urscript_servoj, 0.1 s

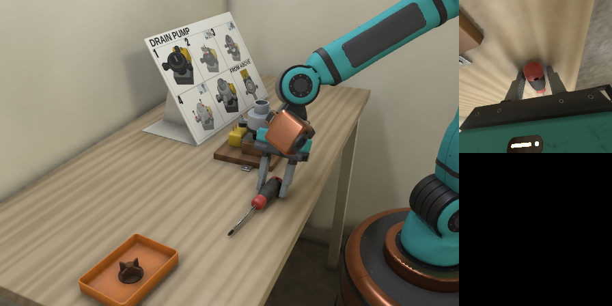R joints -21 -10 127 24 46 -58, 524 249 15, 17 38 -91, -91 42 0, 44. Camera 508 1040 526, 12 -87 -48, -99 -13 0
servoj([-0.3674, -0.1664, 2.2203, 0.4183, 0.8104, -1.0172])
rq_move(153)

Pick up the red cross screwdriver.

servoj([-0.3674, -0.1643, 2.2187, 0.4182, 0.8109, -1.0169])
rq_move(167)
